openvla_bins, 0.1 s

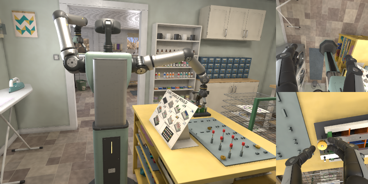R 562 118 1471, -3 96 28, -15 -28 95, 34, tips 0 -27 145, 23 24 146, 0 24 146, -23 100 132. L -541 -357 1508, -3 96 26, 97 -3 23, 126, tips 0 76 145, 23 -74 147, 0 -74 147, -23 -74 147. Base. Camera 1432, 3 -96 -26

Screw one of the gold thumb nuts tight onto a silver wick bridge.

127 128 129 129 87 117 70 128 128 128 128 128 128 128 128 128 128 129 128 128 128 128 128 128 128 255 128 128 128 128 128 128 128 128 128 128 128 128 128 128 128
